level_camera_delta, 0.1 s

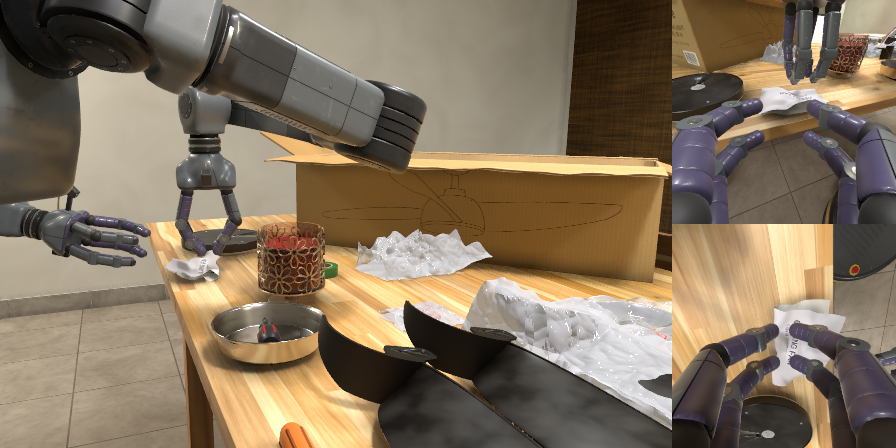R -246 236 1049, 0 100 0, -97 0 -26, 11, tips 22 -14 176, 22 16 177, -22 16 177, -22 -15 176. L -405 246 1084, 97 23 2, 2 0 -100, 50, tips 22 35 176, 22 -34 176, -22 -34 176, -22 35 176. Camera 296, 0 18 98, 100 0 0

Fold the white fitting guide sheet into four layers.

R499503497500509501490t500506500i500494500m500494500r500506500 L500500500500500500501t500500500r500500500
